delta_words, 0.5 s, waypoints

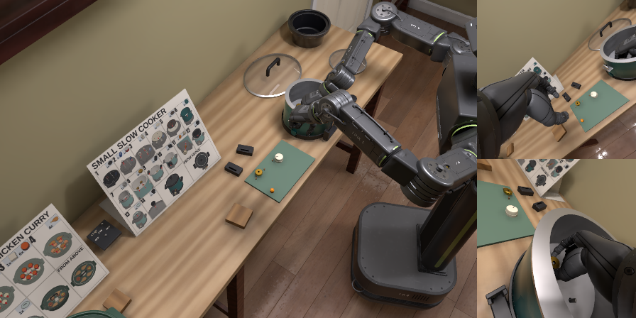R 254 1332 1197, -2 99 -16, -99 0 11, 11, tips 7 23 105, 18 54 105, 5 38 59, -9 35 52, -18 34 47. L 184 1080 927, 1 100 1, 76 0 -65, 20, tips 13 -17 104, 13 -62 105, 6 -37 62, -9 -34 55, -19 -34 49. Base. Camera 1399, 0 80 60, 100 0 0

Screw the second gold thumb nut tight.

R right 0 tipaway 0 open 6t509495499i494507500m500500499r500500500l501500499 L right 0 close 1t501501500i501500500m500500500l500500500 B500500500
